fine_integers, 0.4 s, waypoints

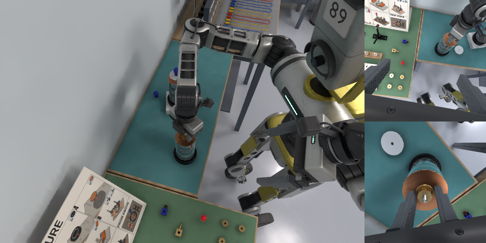R 418 -61 168, 0 0 -100, -50 87 0, 31. L 291 170 426, 50 -32 -80, -54 -84 0, 110. Base. Camera 511 325 867, -11 -53 -84, -98 21 -1
41815,-6057,16788,-8152,30304,14,3096,29145,16979,42590,27137,-7942,8920,11000,0,0,0

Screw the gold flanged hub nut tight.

41746,-6031,16782,-15244,27443,10,3095,29093,17031,42591,27166,-7920,8904,11000,0,-3,-3
